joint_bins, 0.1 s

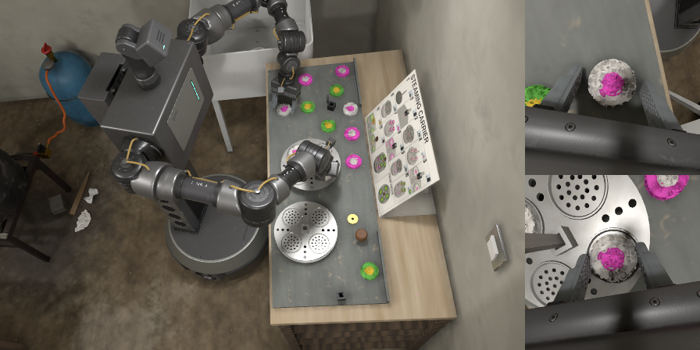R joints 89 7 -104 78 -56 9 -108, 563 24 76, -1 36 -93, 100 2 0, 56. L joints 71 66 -94 127 -63 -4 -138, 341 303 27, -9 -35 -93, -97 24 0, 73. Torso joints 728. Camera 744 -729 1506, -24 43 -87, 96 26 -14

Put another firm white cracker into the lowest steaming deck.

128 128 128 128 128 128 128 119 128 128 128 128 128 128 128 168 128
